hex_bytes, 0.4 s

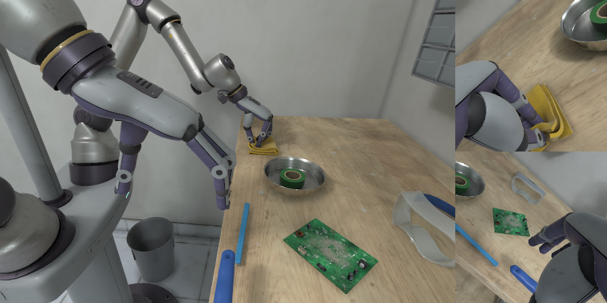R -70 184 255, 0 100 0, 100 0 2, 106, tips 16 -12 136, 28 115 137, 6 116 138, -18 116 134. L 92 344 706, 0 100 0, -99 0 12, 3, tips 17 -38 138, 23 -57 139, 5 -57 139, -12 -56 133. Camera 372, 0 47 88, 100 0 0

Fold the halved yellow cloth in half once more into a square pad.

8008008008008008000008008008008008008008008008008008008007F97A776E800800800FFF82671277D7F28897B180084B7D9800800800
